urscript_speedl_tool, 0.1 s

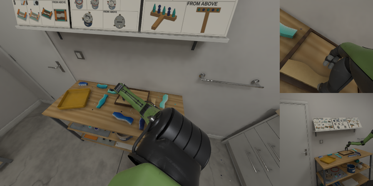R -137 671 588, -4 100 -8, 30 9 95, 46, tips 15 16 125, 24 77 125, 6 77 125, -10 40 66. Base. Head -57 46. Camera 1609, 0 72 70, 100 0 0

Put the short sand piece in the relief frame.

speedl(in_tool([-0.060, 0.097, 0.025, -0.35, 0.11, -0.28]), a=5)
rq_move(112)
set_thumb([0.000, 0.000, 0.000])
set_index([0.000, 0.000, 0.000])
set_middle([0.000, 0.000, 0.000])
set_ring([0.000, 0.000, 0.000])
set_base([0.000, 0.000, 0.00])
set_head([0.00, 0.00])
